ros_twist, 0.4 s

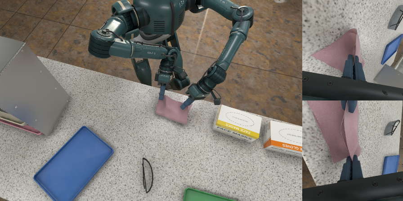R 437 -214 63, 50 -43 -75, 57 -49 66, 3. L 531 -145 64, 4 -66 -75, 4 -75 66, 2. Camera 806 -447 891, -40 19 -89, 46 89 -1

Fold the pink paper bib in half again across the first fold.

right_twist: {linear: {x: -0.033, y: 0.064, z: -0.047}, angular: {x: 0.01, y: 0.01, z: -0.10}}
right_gripper: {position: 0.005}
left_twist: {linear: {x: -0.024, y: 0.057, z: -0.051}, angular: {x: -0.01, y: -0.01, z: -0.10}}
left_gripper: {position: 0.000}
